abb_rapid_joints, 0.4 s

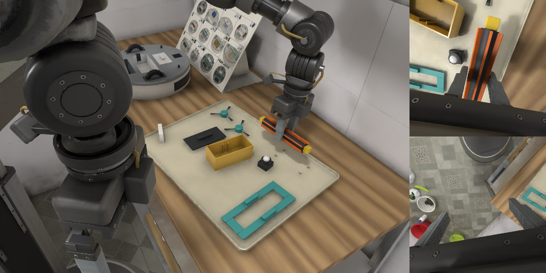R joints 109 25 -96 143 -77 12 -152, 349 -167 336, 0 0 -100, 0 100 0, 110. L joints 76 31 -102 54 -70 8 71, 590 355 91, -8 -9 -99, 69 72 -12, 37. Torso joints 865. Base. Camera 478 -370 668, -12 76 -64, 99 16 0
T_ROB_R: MoveAbsJ [109.2,25.4,-96.2,143.5,-77.1,11.9,-151.5], vmax, fine, tool0;
T_ROB_R: g_MoveTo 110.0;
T_ROB_L: MoveAbsJ [76.2,31.1,-101.9,54.3,-69.6,7.7,70.8], vmax, fine, tool0;
T_ROB_L: g_MoveTo 36.7;
Set_torso [865.1];
Set_base [0.0,0.0,0.0];

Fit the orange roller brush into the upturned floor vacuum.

T_ROB_R: MoveAbsJ [109.5,25.5,-96.0,143.5,-77.1,12.2,-151.5], vmax, fine, tool0;
T_ROB_L: MoveAbsJ [77.0,50.0,-98.8,87.2,-70.9,-4.2,81.1], vmax, fine, tool0;
T_ROB_L: g_MoveTo 26.7;
Set_torso [862.4];
